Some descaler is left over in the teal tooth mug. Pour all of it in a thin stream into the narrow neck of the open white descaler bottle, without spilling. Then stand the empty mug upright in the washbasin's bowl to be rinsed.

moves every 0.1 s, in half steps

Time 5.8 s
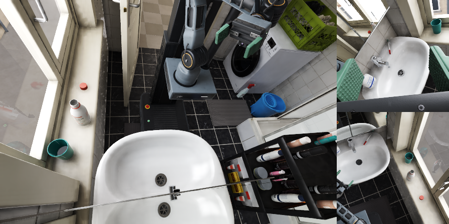C558 R563566350431526433438527574094e548572450

hold
R492508496502502500500
R477518489504506500500
R457534478506510500500
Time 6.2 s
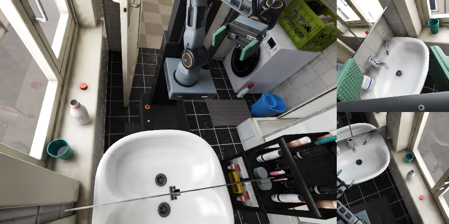C558 R560568348429528435440526576094e550572451

R440548469506512500500
R428558465508512500500
R422564464510512500500
R418564464508512500500
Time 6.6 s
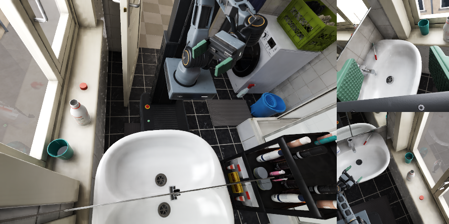C558 R545580341424532443448521582094e561570452

R418564462508510498500
R416566464508508498500
R418566464508508498500
R416566466510508498500
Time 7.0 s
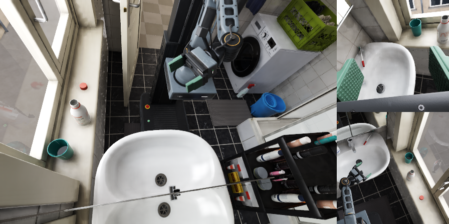C558 R527594334421536450453517587094e570567444

R418564466510508498500
R416564466508506498500
R416564466508506498500
R416566468508506496500
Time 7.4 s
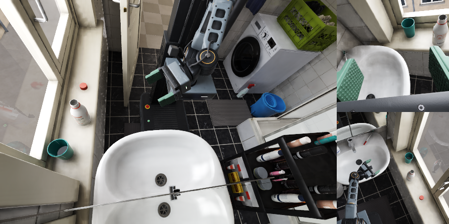C558 R510607327420541457458513590094e572564429

R416566468508506496500
R416566468508504498500
R416564466508504498500
R416564468508504496500
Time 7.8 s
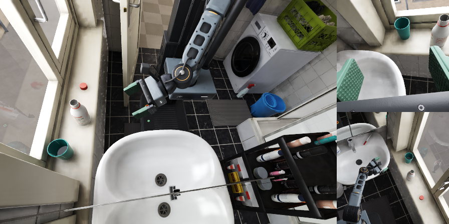C558 R492621320420546462462509592094e566564412

R416564468508504496500
R416566468506504498500
R416566468506504500500
R416566468506502500500
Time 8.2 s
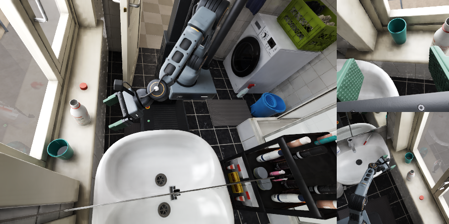C558 R474635314419549467465505593094e555569397

R416564470504502498500
R416564470504502500500
R418564470504502500500
R416566468504502500500
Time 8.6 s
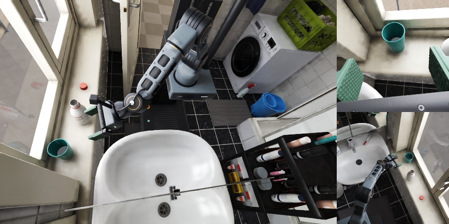C558 R457648308420551470466502594094e542578384

R416566468502502502500
R420564470
R425562472500500502500
R437548477500500502500
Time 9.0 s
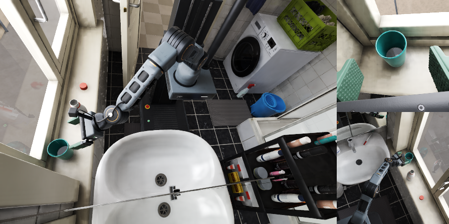C558 R441662303419551472467501595094e530593375

R455534484
R475518489500500502500
hold
hold
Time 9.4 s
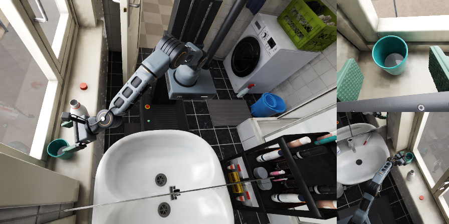C558 R436665301418550472468500595094e526599372

hold
R500502498
R492516490
R485532483
R479554479
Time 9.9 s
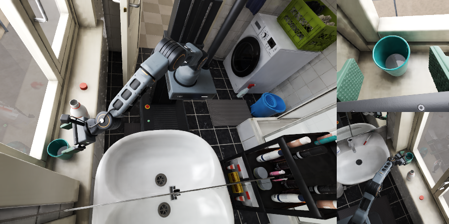C558 R434668300418550472468500595094e524603370

R479564481
R481570487
R484568491
R486556495
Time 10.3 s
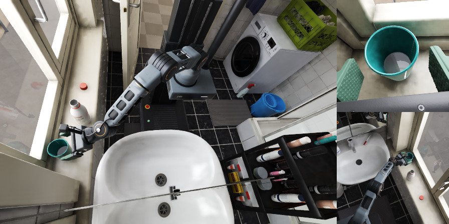C558 R430682297418550472468500595094e520615366

R484542495
R482528493
R484522493
R490512496
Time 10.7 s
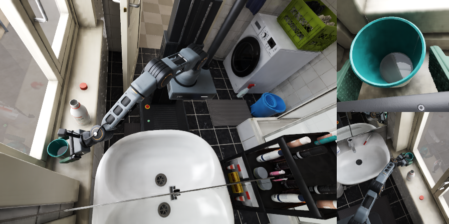C558 R427689295418550472468500595094e518624365

hold
R500498500
R500498498500500502460
R500500500500500500460
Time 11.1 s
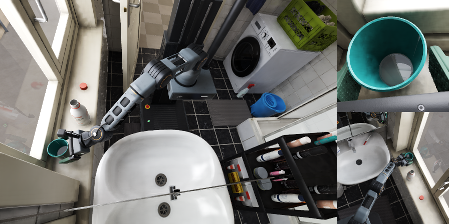C558 R426690295418550472467500595094e518625365

R500500500500500500460
hold
hold
R502500500500500500460
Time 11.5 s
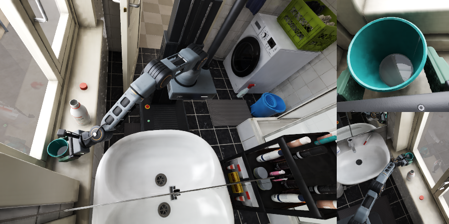C558 R426690295418550472467500595076e518625365

R500500500500500500460
R500500500500500500490
R500498500500500500490
R500488500500500500490
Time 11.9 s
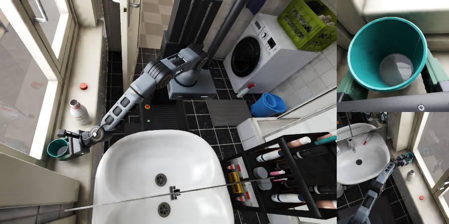C558 R426690295418550472467500595069e518625365

R500472500
R500452500
R500440500
R500438500
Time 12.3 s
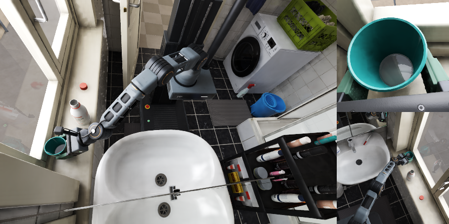C558 R426681295418550472467500595069e518619366

R500442500
R500456500
R500468500
R500484500
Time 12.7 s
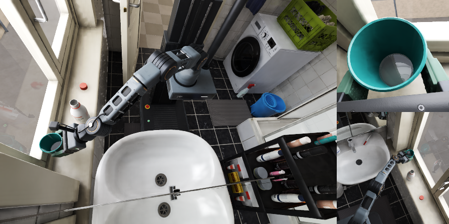C558 R426672295418550472467500595069e520614367

hold
hold
hold
R498486508
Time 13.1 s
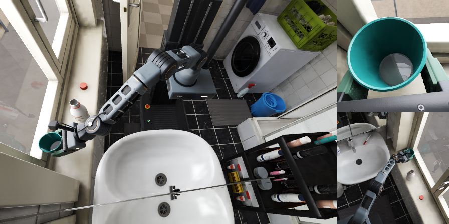C558 R426671295418550472467500595069e520613368

R497470518
R493448530500498500500
R492438540502494500500
R490430551508490502500
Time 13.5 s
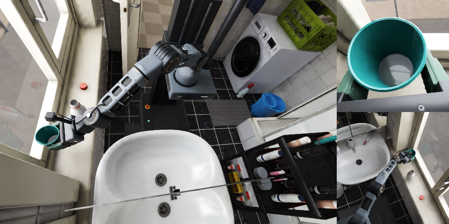C558 R425662301419550470466499594069e521605372

R491432557518490505500
R491442555528490509500
R492456546534490508500
R492464542536492508500
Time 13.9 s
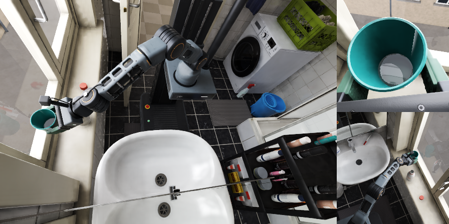C558 R423650312418551473459481589069e523595379

R492468542537492510500
R494472544537492510500
R494474544536490508500
R496478546538492508500
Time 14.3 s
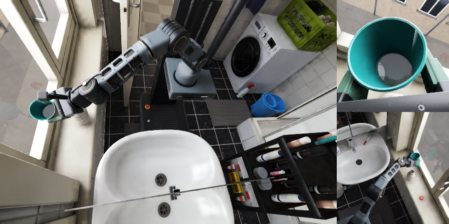C558 R422644321416552482456456578069e524590383

R498484550538492508500
R502490550538494508500
R507494554538496508500
R511498556539498510500
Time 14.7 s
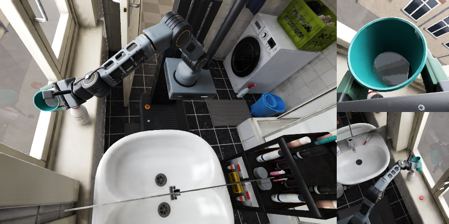C558 R423641331414550492455434560069e527586386

R515502557537498510500
R519506555532500508500
R522510551530502507500
R522514547522502507500
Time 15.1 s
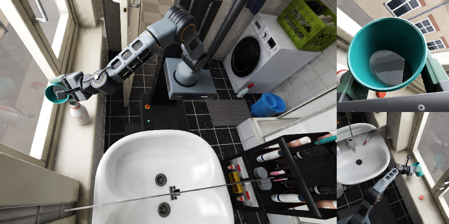C558 R426643343411546503460419542069e530582389

R522514543516502505500
R520514537
R515510527504502500500
R509508514
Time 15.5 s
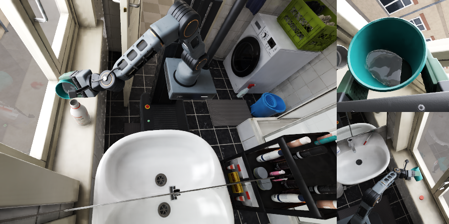C558 R430645350410543508462415536069e532580392

hold
R500500500
hold
hold
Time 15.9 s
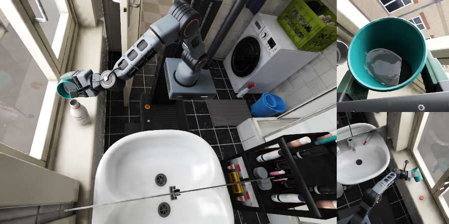C558 R431646351410544508462415536069e532579392

hold
hold
hold
hold
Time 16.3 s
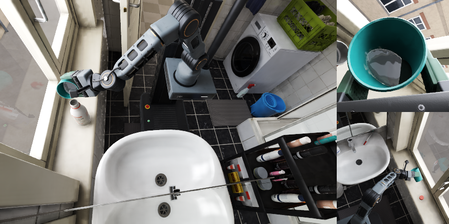C558 R431646351410544508462415536069e532579392

hold
hold
hold
R500504502502500502500
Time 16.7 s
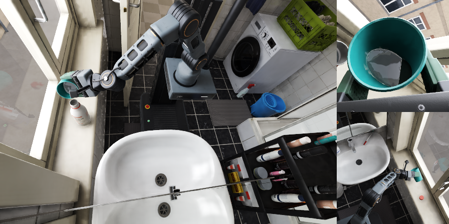C558 R431646351410544508462415536069e532579392

R500510502504500502500
R500516504508500502500
R500518504508500504500
R500520504508500504500
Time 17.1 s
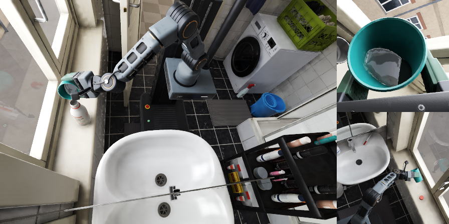C558 R431649352410542510463413532069e531581391

R498518502508500504500
R498512502510500504500
R500508502508500502500
R502502500506500502500
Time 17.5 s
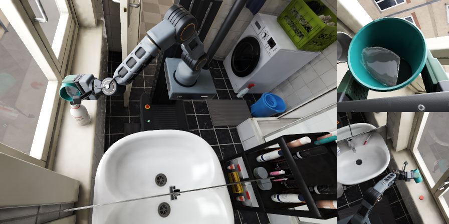C558 R430652352409539512465410526069e529582389

R500500500506500502500
hold
R500500500504500502500
R502498500
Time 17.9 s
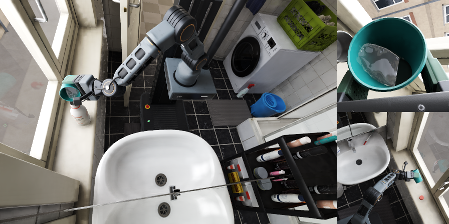C558 R430652352408538514466409524069e529583389

R502498500504500502500
R500498500
R500498500504500500500
R500498498504500500500
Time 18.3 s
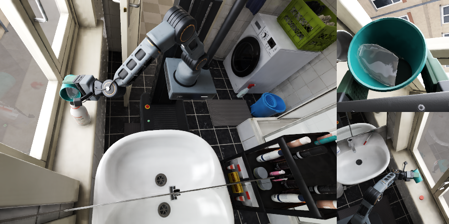C558 R430652352408537515466408521069e529583389

R500498498504500502500
hold
R500498500502500502500
R500498500504500502500
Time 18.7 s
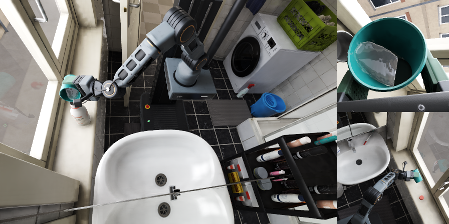C558 R430651352408536515467408519069e529583388

R500498500
R500498500504500502500
hold
R502498500504500500500
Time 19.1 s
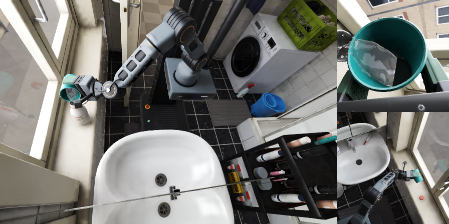C558 R430651352408535516468407517069e529584388

R502498498504500500500
R500498498504500502500
hold
R500498500502500502500
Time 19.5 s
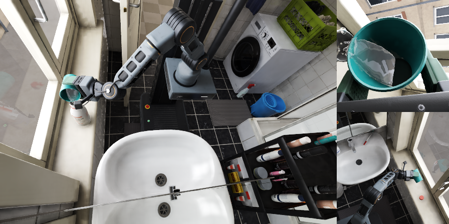C558 R430651352407534517468406514069e529584387

R502496500504500502500
hold
R500498498504500500500
hold
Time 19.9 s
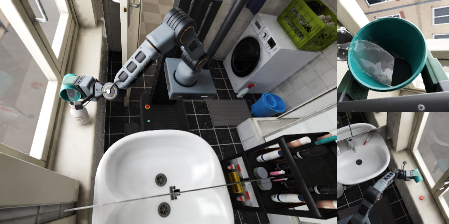C558 R431650351407533518469406512069e529584387

R500498500504500502500
hold
R502500498504500502500
R500498498
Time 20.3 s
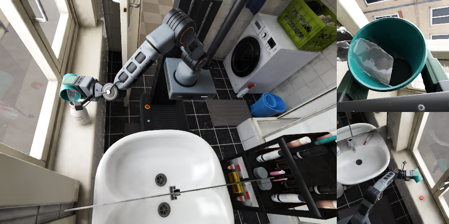C558 R431650351407532519470405510069e529584387

R500498498504500502500
hold
R502498500504500502500
hold
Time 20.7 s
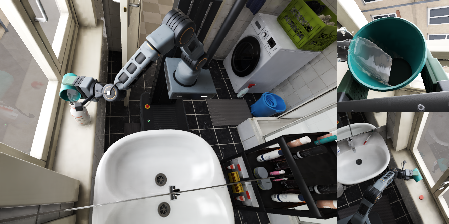C558 R431650351407530520471405508069e529585386

R500500500504500500500
R500500500504500500500
R500498498504500502500
hold
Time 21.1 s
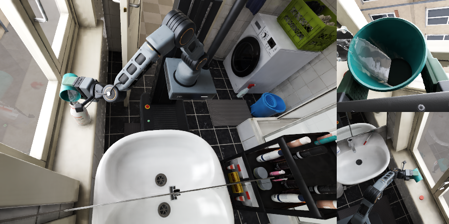C558 R431650351407529520471404505069e529585386

R500498500502500502500
R500498500504500502500
hold
R500500498504500500500
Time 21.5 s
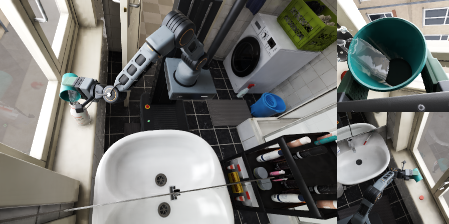C558 R431649351406528521472404503069e529585386

R502500500504500500500
R502498500504500502500
hold
R500498498502500502500
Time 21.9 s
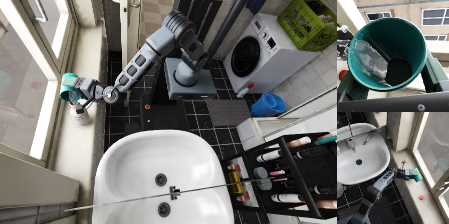C558 R431649351406527522473404501069e529585385

R500498498504500502500
hold
R500498500504500500500
R500498500504500500500
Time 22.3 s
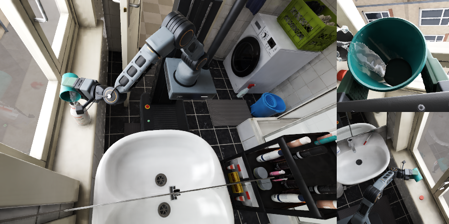C558 R431649351406526522473404498069e529586385

R500498498504500502500
hold
R500498498502500502500
R502496500504500502500
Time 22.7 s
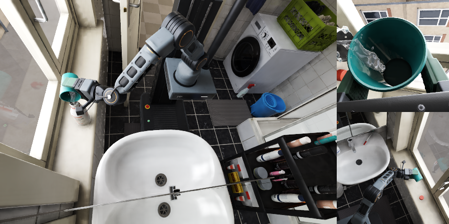C558 R431649350406524523474403496069e528586385

R502496498506500502500
R502496498508500502500
R500496496510500502500
R500494496512500503500
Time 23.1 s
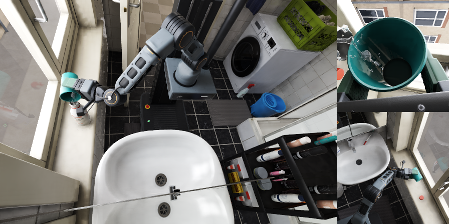C558 R431648350405522524475404491069e528586384

R502494496514500505500
R504494494516500505500
R502492494518500507500
R502490492522500507500
